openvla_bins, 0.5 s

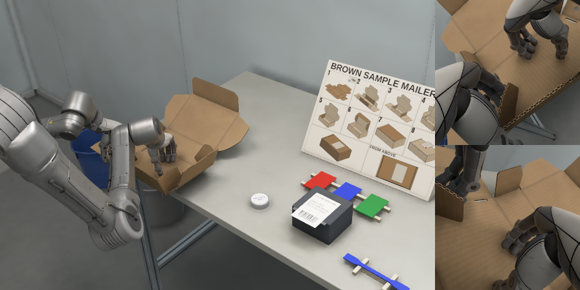R -175 63 1745, 8 82 56, 21 -57 80, 48, tips 13 19 135, 25 84 136, 7 83 136, -11 83 131. L -317 35 1747, -2 87 50, -73 33 -60, 59, tips 13 -13 134, 24 -89 135, 6 -88 135, -11 -89 131. Base. Camera 1846, -8 -82 -57

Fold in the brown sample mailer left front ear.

128 128 128 128 128 128 121 128 129 127 127 126 128 128 128 128 128 128 128 136 132 123 131 126 120 82 130 116 128 128 126 128 128 142 128 128 142 128 128 128 128
